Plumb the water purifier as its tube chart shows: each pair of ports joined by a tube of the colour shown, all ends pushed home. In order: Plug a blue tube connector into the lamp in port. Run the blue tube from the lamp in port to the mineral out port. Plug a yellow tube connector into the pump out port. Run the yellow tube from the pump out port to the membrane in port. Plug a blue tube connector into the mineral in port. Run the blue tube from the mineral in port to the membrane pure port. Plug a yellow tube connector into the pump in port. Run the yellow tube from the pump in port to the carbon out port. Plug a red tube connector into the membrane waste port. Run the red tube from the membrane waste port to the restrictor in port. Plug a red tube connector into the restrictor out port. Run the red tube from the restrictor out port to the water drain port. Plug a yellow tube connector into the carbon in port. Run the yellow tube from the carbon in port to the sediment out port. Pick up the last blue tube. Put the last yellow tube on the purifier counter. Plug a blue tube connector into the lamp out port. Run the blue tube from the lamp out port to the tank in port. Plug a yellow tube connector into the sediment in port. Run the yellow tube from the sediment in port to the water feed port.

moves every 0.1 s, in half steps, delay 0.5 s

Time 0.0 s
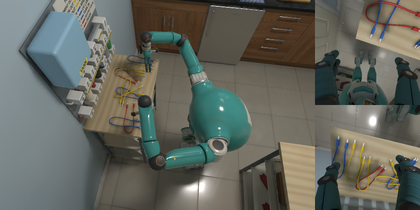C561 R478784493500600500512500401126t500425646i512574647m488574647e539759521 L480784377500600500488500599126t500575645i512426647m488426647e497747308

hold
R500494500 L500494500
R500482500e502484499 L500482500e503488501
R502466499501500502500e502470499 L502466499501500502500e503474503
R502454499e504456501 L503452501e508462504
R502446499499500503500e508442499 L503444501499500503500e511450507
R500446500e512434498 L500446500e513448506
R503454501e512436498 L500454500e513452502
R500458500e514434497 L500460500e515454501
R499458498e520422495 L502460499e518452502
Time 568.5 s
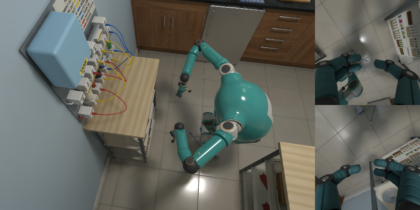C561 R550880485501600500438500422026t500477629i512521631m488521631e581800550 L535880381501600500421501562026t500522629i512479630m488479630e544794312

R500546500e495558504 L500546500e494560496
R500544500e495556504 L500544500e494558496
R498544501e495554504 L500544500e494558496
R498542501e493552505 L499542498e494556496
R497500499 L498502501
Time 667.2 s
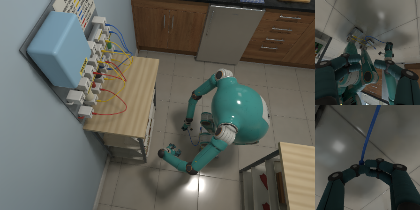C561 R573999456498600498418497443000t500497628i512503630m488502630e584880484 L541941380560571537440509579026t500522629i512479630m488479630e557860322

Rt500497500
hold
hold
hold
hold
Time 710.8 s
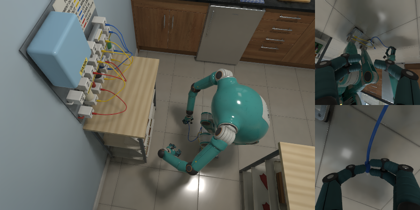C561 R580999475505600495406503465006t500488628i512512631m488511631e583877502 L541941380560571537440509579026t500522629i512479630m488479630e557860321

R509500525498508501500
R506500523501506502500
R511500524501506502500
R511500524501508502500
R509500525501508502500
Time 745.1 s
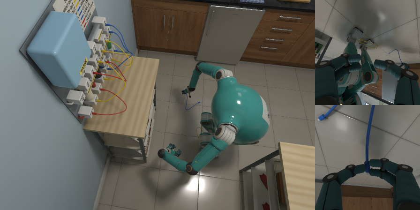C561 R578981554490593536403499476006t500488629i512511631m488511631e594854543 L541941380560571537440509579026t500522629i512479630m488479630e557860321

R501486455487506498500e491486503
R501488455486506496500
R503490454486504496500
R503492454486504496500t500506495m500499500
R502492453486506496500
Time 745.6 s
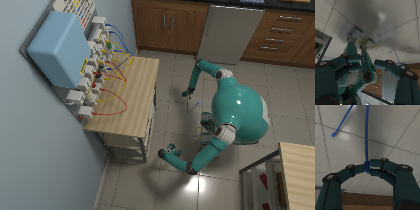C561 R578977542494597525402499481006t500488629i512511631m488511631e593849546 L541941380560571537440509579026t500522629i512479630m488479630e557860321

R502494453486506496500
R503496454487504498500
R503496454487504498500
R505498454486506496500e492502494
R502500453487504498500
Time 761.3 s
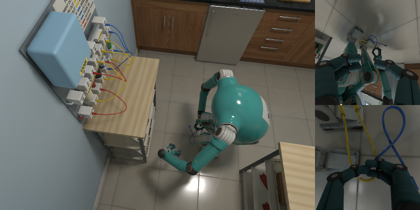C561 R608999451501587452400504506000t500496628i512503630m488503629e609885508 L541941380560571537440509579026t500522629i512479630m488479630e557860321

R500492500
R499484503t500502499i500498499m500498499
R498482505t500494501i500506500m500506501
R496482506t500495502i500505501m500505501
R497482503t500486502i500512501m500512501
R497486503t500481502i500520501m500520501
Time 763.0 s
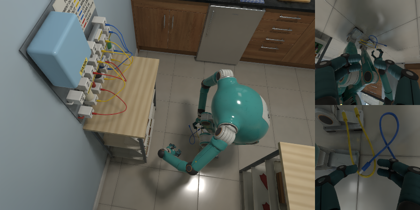C561 R607999452501587452400504506040t500471630i512528631m488528631e609882515 L541941380560571537440509579026t500522629i512479630m488479630e557860321

hold
hold
hold
hold
hold
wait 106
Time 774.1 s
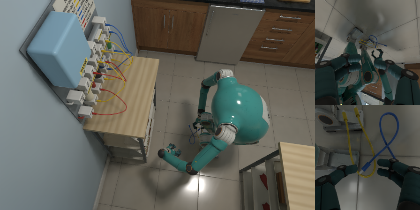C561 R607999452501587452400504506040t500471630i512528631m488528631e609882515 L541941380560571537440509579026t500522629i512479630m488479630e557860321

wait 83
Rt500507500i500495500m500495500
hold
Ri500495500m500495500
Ri500495500m500495500
Ri500495500m500495500
Rt500501500i500495500m500495500
Rt500502500i500495500m500495500
Rt500503500i500495500m500495500
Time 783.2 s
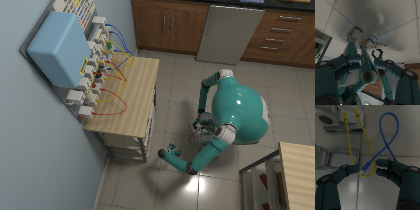C561 R607999452501587452400504506030t500477630i512524631m488524631e609882515 L541941380560571537440509579026t500522629i512479630m488479630e557860321

Rt500504500i500495500m500495500
Rt500504500i500495500m500495500
Rt500504500i500495500m500495500
Rt500504500i500495500m500495500
Rt500504500i500495500m500495500
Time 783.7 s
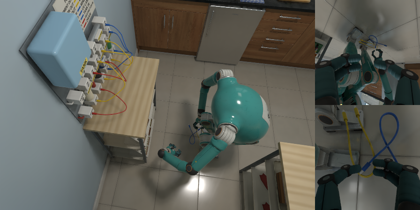C561 R607999452501587452400504506021t500479630i512517631m488517631e609882515 L541941380560571537440509579026t500522629i512479630m488479630e557860321

Rt500504500i500495500m500495500
Rt500505500i500495500m500495500
Rt500505500i500495500m500495500
Rt500505500i500497500
Rt500505500
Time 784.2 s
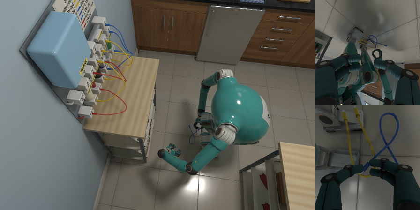C561 R607999452501587452400504506008t500485630i512510631m488510631e609882515 L541941380560571537440509579026t500522629i512479630m488479630e557860321

Rt500500499
Rt500502498i500498499m500498499
Rt500504497i500496498m500496498
Rt500506496i500495497m500496497
Rt500505497
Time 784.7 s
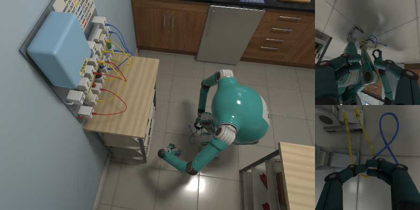C561 R607999452501587452400504506000t500492630i512504631m488504631e609882515 L541941380560571537440509579026t500522629i512479630m488479630e557860321

Rm500497498
hold
hold
hold
hold
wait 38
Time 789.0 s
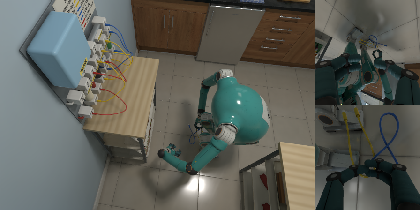C561 R607999452501587452400504506000t500494628i512502630m488502629e609882515 L541941380560571537440509579026t500522629i512479630m488479630e557860321

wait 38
R501502497500498500500
R503502497500494500500
R506504494497492499500
R508506493497490499500
R507506491497488499500
R509506490497486497500
R507506491497488499500
R507506491497488499500
R510506492499490498500
R507506489500494500500
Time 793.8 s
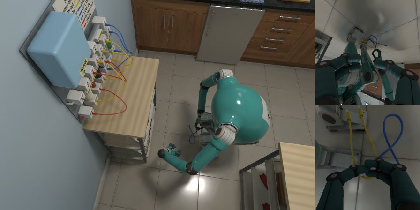C561 R609999450504587451400504499000t500494628i512502630m488502629e605883511 L541941380560571537440509579026t500522629i512479630m488479630e557860321

R509508490500496500500
R509508490
R504508494
R503510497
R502508499
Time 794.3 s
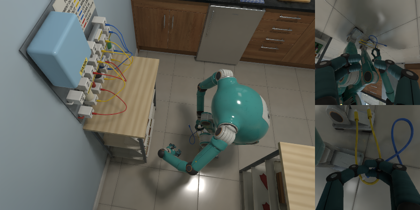C561 R611999448511586450401506488000t500494628i512502630m488502629e600883505 L541941380560571537440509579026t500522629i512479630m488479630e557860321

R500504500
R499504503
R498502505
R496500508502498499500
R494500508
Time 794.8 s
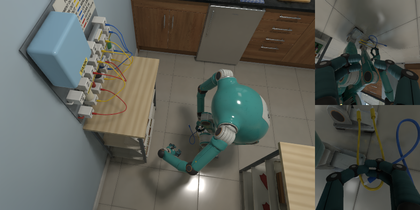C561 R612999446512586449401506487000t500494628i512502630m488502629e600885501 L541941380560571537440509579026t500522629i512479630m488479630e557860321

R493502509501498502500
R491502512501496502500
R493502511503496501500
R491500512
R492502513503498501500
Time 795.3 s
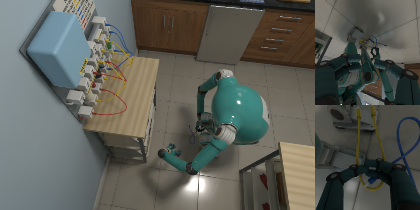C561 R612999447512586450401506486000t500494628i512502630m488502629e599884501 L541941380560571537440509579026t500522629i512479630m488479630e557860321

R494504513
R492504513503496501500
R491504516
R491504516501496502500
R490504514
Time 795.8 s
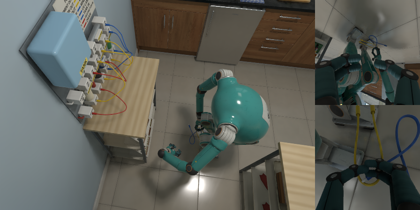C561 R610999449512587452401505484000t500494628i512502630m488501628e598884502 L541941380560571537440509579026t500522629i512479630m488479630e557860321

R491502516503498501500
R491502516503498501500
R491504516503496501500
R491504512
hold
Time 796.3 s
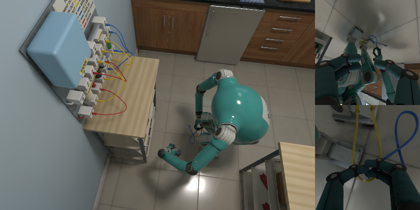C561 R609999452513587453402504481000t500494628i512502630m488501628e596883503 L541941380560571537440509579026t500522629i512479630m488479630e557860321

R496504508
R496504506
hold
hold
hold
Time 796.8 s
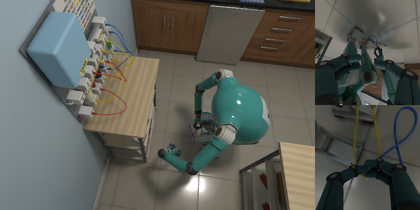C561 R607999454513588454402503479000t500494628i512502629m488500627e594882503 L541941380560571537440509579026t500522629i512479630m488479630e557860321

hold
hold
hold
hold
hold
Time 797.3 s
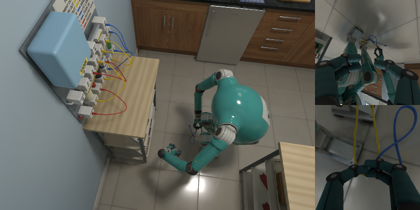C561 R607999455513588454402503479000t500494628i512502629m488500627e594882503 L541941380560571537440509579026t500522629i512479630m488479630e557860321

hold
hold
hold
hold
hold
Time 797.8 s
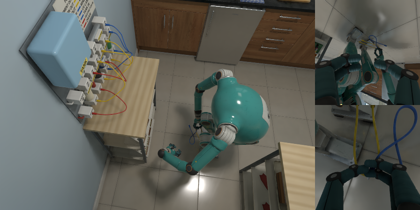C561 R607999455513588454402503479000t500494628i512502629m488500627e594882503 L541941380560571537440509579026t500522629i512479630m488479630e557860321

hold
hold
hold
hold
hold
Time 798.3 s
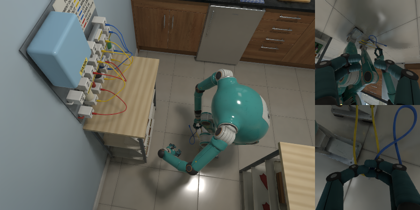C561 R607999455513588455402503479000t500494628i512502629m488500627e594882503 L541941380560571537440509579026t500522629i512479630m488479630e557860321

hold
hold
hold
hold
hold
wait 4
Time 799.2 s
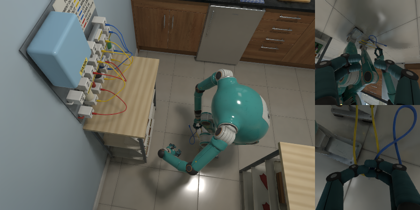C561 R606999455513588455402503479000t500494628i512502629m488500627e594882503 L541941380560571537440509579026t500522629i512479630m488479630e557860321

hold
hold
hold
hold
hold
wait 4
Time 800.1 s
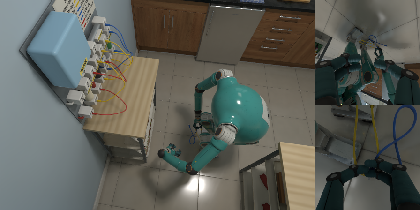C561 R606999455513588455402503479000t500494628i512502629m488500627e594882503 L541941380560571537440509579026t500522629i512479630m488479630e557860321

hold
hold
hold
hold
hold
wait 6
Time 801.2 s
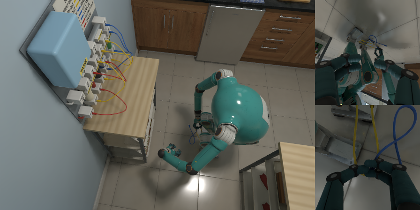C561 R606999455513588455402503479000t500494628i512502629m488500627e594882503 L541941380560571537440509579026t500522629i512479630m488479630e557860321

hold
hold
hold
hold
hold
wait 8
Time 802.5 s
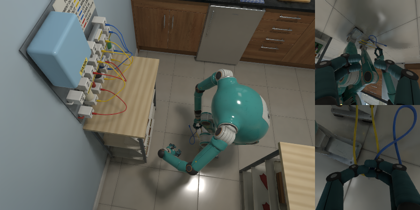C561 R606999455513588455402503479000t500494628i512502629m488500627e594882503 L541941380560571537440509579026t500522629i512479630m488479630e557860321

hold
hold
hold
hold
hold
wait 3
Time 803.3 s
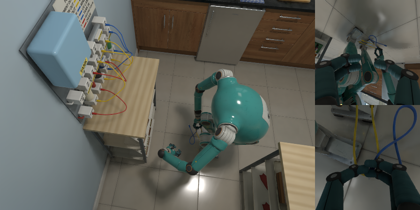C561 R606999455513588455402503479000t500494628i512502629m488500627e594882503 L541941380560571537440509579026t500522629i512479630m488479630e557860321

hold
hold
hold
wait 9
R499502504
R499502509
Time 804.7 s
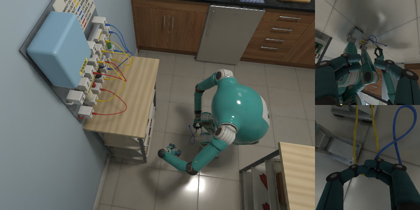C561 R606999455513588455402503479000t500494628i512502629m488500627e594882503 L541941380560571537440509579026t500522629i512479630m488479630e557860321

R498504511
R498504513
R497502516
R498500513
R496500514
R496500514
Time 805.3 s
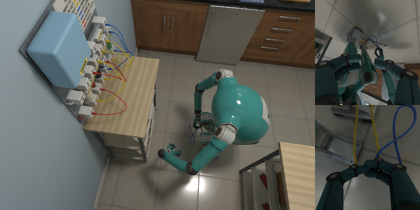C561 R606999456513588454402503479000t500494628i512502629m488500627e594882504 L541941380560571537440509579026t500522629i512479630m488479630e557860321

R496500514
R498500513
R496500514
R496500514
R496500514
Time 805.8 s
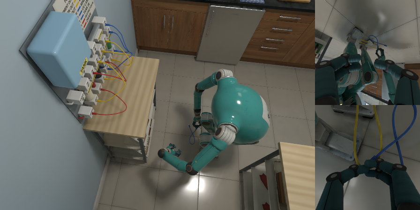C561 R605999460513588455402503479000t500494628i512502629m488501629e594881505 L541941380560571537440509579026t500522629i512479630m488479630e557860321

R496500514
R495500517
R495500517
R498500513
R499500509
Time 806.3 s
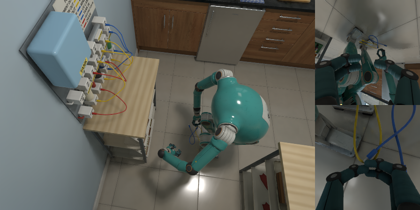C561 R605999464513588454402503479000t500494628i512502629m488501629e593881506 L541941380560571537440509579026t500522629i512479630m488479630e557860321

R498500507
R498500505
hold
hold
R500500500
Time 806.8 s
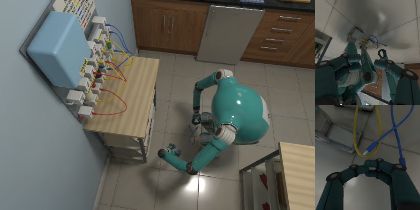C561 R604999468513588454402503479000t500494628i512502629m488501629e593880508 L541941380560571537440509579026t500522629i512479630m488479630e557860321

hold
hold
hold
hold
hold
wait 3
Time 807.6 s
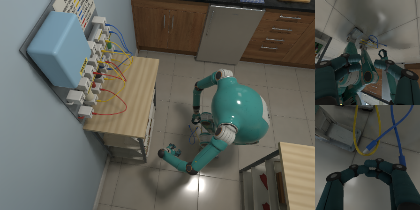C561 R604999469513588455402503479000t500494628i512502629m488501629e593880508 L541941380560571537440509579026t500522629i512479630m488479630e557860321

hold
hold
hold
hold
hold
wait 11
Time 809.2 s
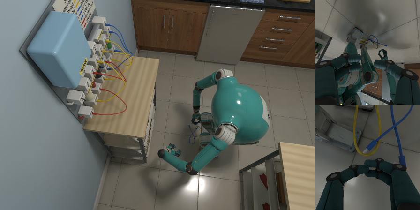C561 R604999469513588455402503479000t500494628i512502629m488501629e593880508 L541941380560571537440509579026t500522629i512479630m488479630e557860321

hold
hold
hold
hold
hold
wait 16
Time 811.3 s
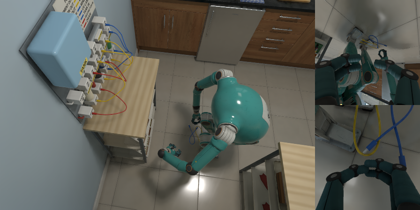C561 R604999469513588455402503479000t500494628i512502629m488501629e593880508 L541941380560571537440509579026t500522629i512479630m488479630e557860321

hold
hold
hold
hold
hold
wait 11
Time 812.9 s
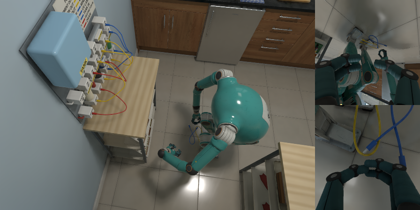C561 R604999469513588455402503479000t500494628i512502629m488501629e593880508 L541941380560571537440509579026t500522629i512479630m488479630e557860321

hold
hold
hold
hold
hold
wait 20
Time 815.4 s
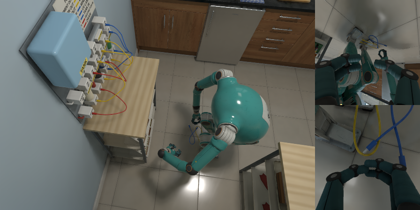C561 R604999469513588455402503479000t500494628i512502629m488501629e593880508 L541941380560571537440509579026t500522629i512479630m488479630e557860321

hold
hold
hold
hold
hold
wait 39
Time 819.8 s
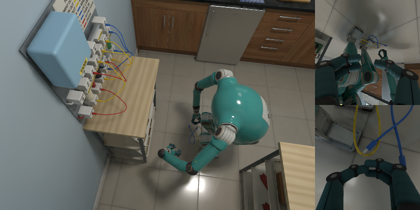C561 R604999469513588455402503479000t500494628i512502629m488501629e593880508 L541941380560571537440509579026t500522629i512479630m488479630e557860321

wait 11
R497498497503498501500t500502499i500498499m500499500
R494494494505498502500
R490492491507498502500t500501499i500500499m500501500
R490492489508498504500t500498501i500504501m500505501
R486490486510498505500t500495501i500508501m500509501
R485490486512498504500i500506501m500507501
R481492483512498504500t500495501i500506501m500506501
R483492483512498504500t500496500i500504500m500504500
R483492483513496506500t500497500i500504500m500503500
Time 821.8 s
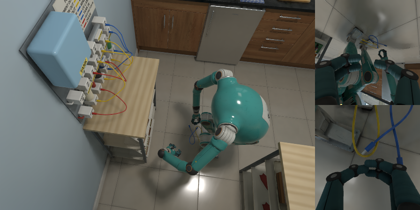C561 R602999467512590458403503477000t500494628i512503630m488502629e591878509 L541941380560571537440509579026t500522629i512479630m488479630e557860321

R481494483513496506500t500497500m500503500
R483496483515496505500i500502500
R481498483515496507500
R481498483515498507500i500501500m500501500
R483498483515498505500
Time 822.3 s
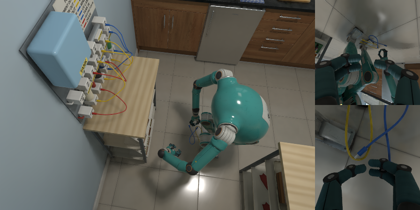C561 R597999463509595469403501475006t500488629i512511631m488511630e589877510 L541941380560571537440509579026t500522629i512479630m488479630e557860321

R481500481515496505500
R481504483515496505500
R484508484513498506500
R485512488510498505500
R488518489510498503500
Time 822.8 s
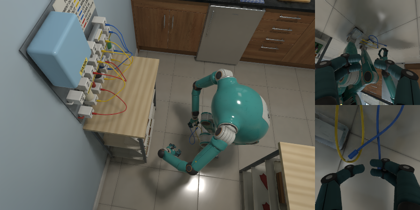C561 R592999459504598483404499472011t500485629i512513631m488513630e587878505 L541941380560571537440509579026t500522629i512479630m488479630e557860321

R490520491507498502500
R496518495505498502500
R499516498505498502500
R502514499
R500508500
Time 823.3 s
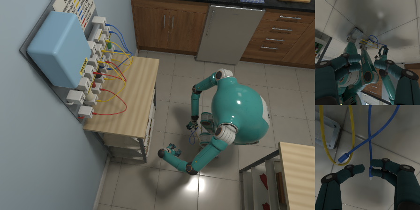C561 R587999455500600495405498469011t500485629i512514631m488514630e587881496 L541941380560571537440509579026t500522629i512479630m488479630e557860321

R499504503
hold
hold
Rt500504500i500496500m500496500
Rt500502499i500498499m500499499
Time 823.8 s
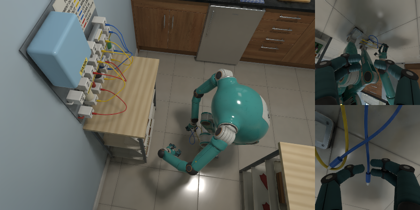C561 R587999454499600499405499468011t500485629i512514631m488514630e590883490 L541941380560571537440509579026t500522629i512479630m488479630e557860321

Rt500503500i500497500m500497500
Rt500501499i500499499
Rt500503499i500497499m500498499
Rt500499500i500499500m500499500
Rt500502499i500498499m500498499
Rt500500501i500500501m500500501
Rt500502499i500499499m500498499
